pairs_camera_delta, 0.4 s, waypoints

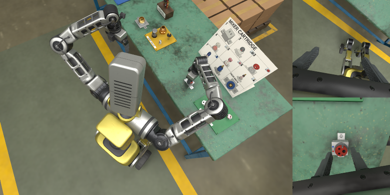R 299 -116 1102, 1 36 93, -72 65 -25, 46. L -153 -293 934, 1 37 93, 78 58 -23, 110. Base. Camera 1048, -1 -37 -93

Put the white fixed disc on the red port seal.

R: position x=+14 y=+15 z=-26 rotation rx=-0.4 ry=-7.3 rz=-18.2 | L: position x=+0 y=+0 z=+0 | base forward=+0 left=+0 turn_left=+0.0
